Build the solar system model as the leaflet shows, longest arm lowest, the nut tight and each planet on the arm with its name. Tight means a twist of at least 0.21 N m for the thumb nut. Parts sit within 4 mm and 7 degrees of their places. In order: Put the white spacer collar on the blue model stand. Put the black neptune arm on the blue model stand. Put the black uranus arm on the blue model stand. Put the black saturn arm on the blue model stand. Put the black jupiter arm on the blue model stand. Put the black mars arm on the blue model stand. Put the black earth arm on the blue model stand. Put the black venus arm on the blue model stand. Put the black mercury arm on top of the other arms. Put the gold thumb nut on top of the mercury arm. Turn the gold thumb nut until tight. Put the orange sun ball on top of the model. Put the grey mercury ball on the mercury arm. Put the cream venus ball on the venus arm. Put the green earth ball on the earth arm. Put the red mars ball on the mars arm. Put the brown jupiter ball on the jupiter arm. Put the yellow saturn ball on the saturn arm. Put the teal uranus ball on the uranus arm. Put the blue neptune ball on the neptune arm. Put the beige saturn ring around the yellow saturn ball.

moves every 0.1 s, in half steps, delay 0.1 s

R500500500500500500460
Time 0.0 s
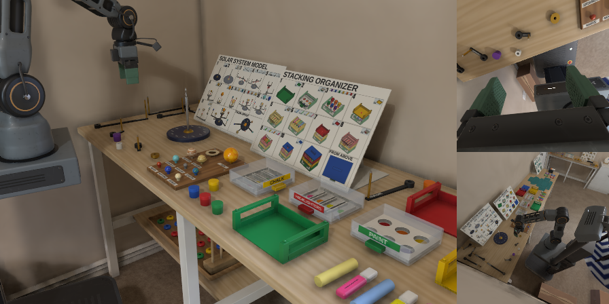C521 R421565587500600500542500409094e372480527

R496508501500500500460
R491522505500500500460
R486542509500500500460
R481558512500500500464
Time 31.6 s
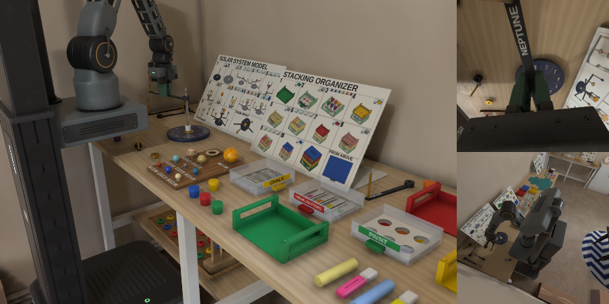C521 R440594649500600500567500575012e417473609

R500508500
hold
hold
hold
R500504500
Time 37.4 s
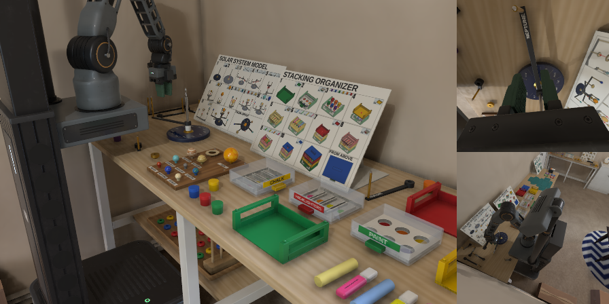C521 R439591652501600500571499571026e416473609

R500486548501530502500
R501496550501534502500
R502498552500536500500
R504498553500536500500
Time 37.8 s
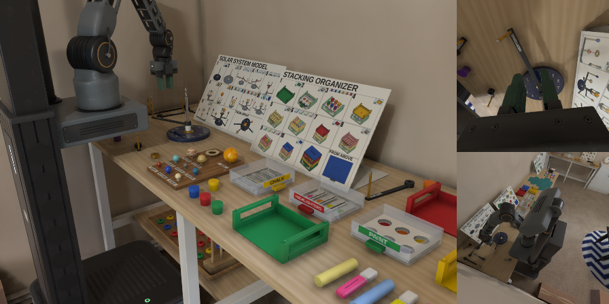C521 R439589664500600500587500549026e416475613

R502498554500536500500
R502498554500536500500
R502498554500536500500
R502498554500536500500
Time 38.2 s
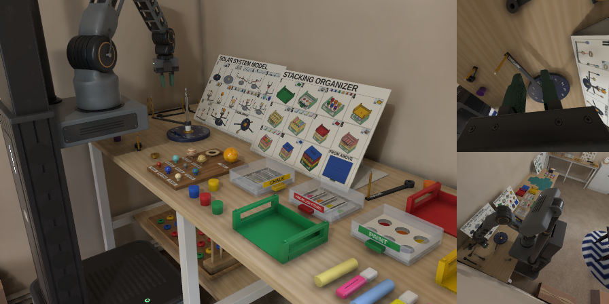C521 R439589676500600500597500525026e416479619

R502498554500536500500
R502498554502536499500
R500498554502536499500
R500498554500536500500
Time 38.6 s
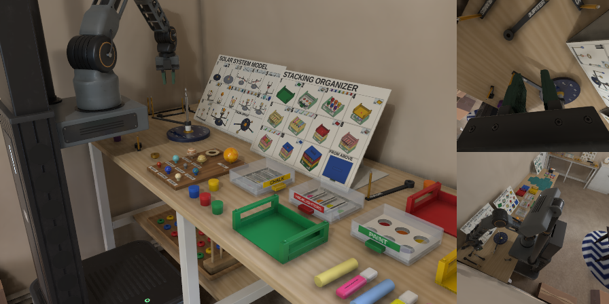C521 R440588686501600500600499502026e417484625

R502498554500536500500
R502498552500534500500
R502498552502534499500
R502498554502536499500
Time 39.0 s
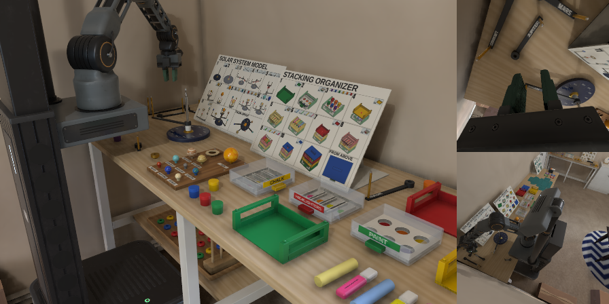C521 R440588698501600500596499474026e417490631

R504498553500536500500
R504498553501536502500
R504502551503536501500
R500508548502536499500
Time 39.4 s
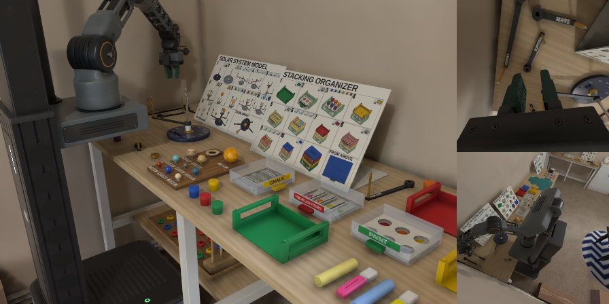C521 R441588708500600500588500452026e418498637

R496526541503536501500
R494546535503536503500
R494564527503536503500
R495572523503534503500
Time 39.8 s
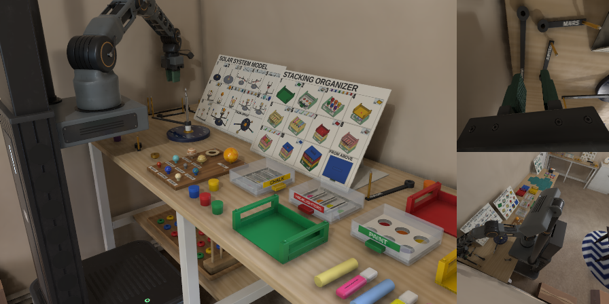C521 R440598716498600501570502428026e419507643

R495572518503530503500
R496568514505524503500
R495560510504518501500
R496552508503512501500
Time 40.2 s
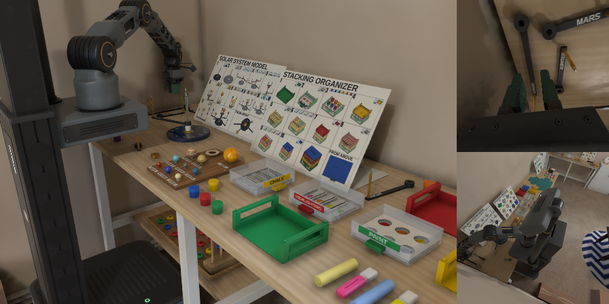C521 R439611719497600504558505419026e419517647

R497540505
R501530504
R500516500
R500506500
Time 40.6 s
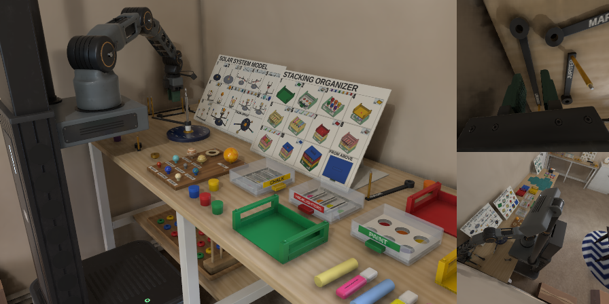C521 R438617719497600504556505417026e420523648

hold
hold
R499504503
R497510505
R497516505
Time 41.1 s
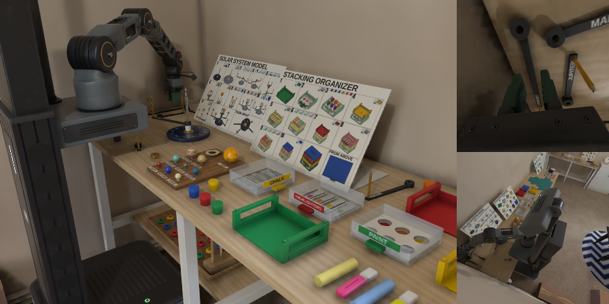C521 R438618720497600504556505417026e420524648

R497520505
R496526508
R495530506
R497530503
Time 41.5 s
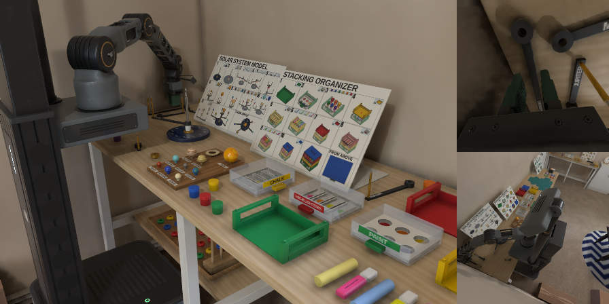C521 R437624721497600504556505417026e419529650

R501526502
R500520500
R500514500
hold
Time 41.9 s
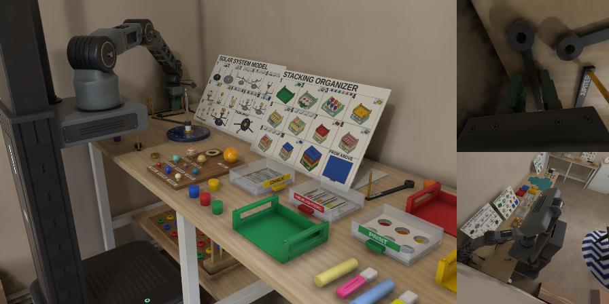C521 R437628721497600504556505417026e419533650

hold
hold
R500500500500500500474
R500502500
hold
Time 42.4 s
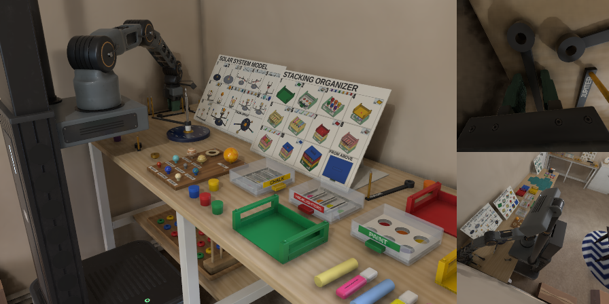C521 R437628721497600504556505417026e419533650

hold
hold
hold
hold
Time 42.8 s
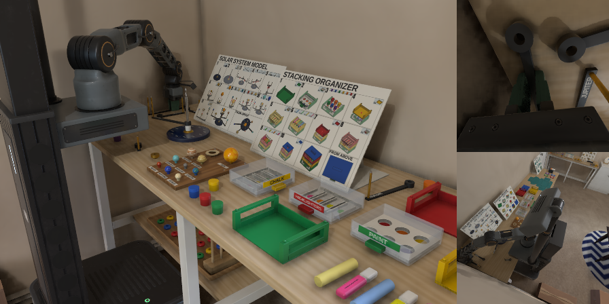C521 R437628721497600504556505417012e419533650

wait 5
R502490499
R502476499
R504458499
R505446494
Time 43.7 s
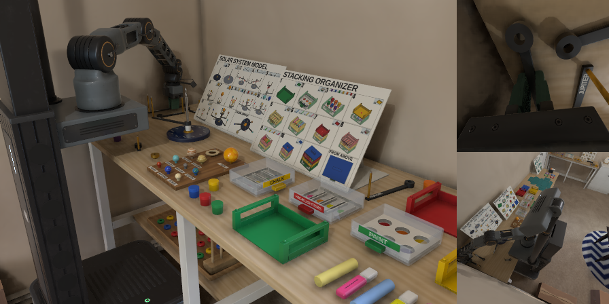C521 R438624721497600504556505417012e419530650

R509432489497498499500
R512424484497496499500
R517416476497494497500
R521412468495492497500
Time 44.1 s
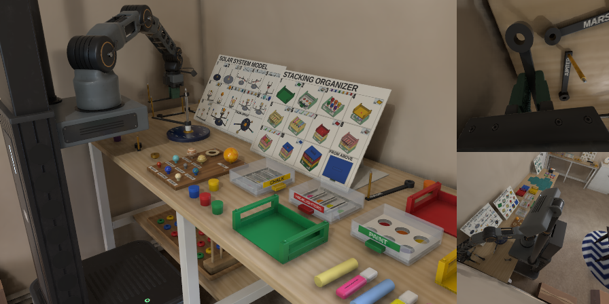C521 R440609718498600503558504419012e420516646

R525408461495488497500
R527410454495486497500
R524428436497480497500
R521444420497474499500
